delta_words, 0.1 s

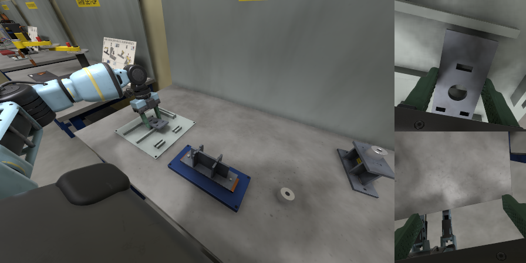R 386 130 -40, 0 100 0, 83 0 -56, 110. L -204 378 488, 15 98 -11, 57 1 82, 58. Base. Head 34 42. Camera 415, 0 67 74, 100 0 0

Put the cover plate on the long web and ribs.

R near 1 L right 12 up 32 near 12 tipaway 1 cw 8 close 10 B500500500
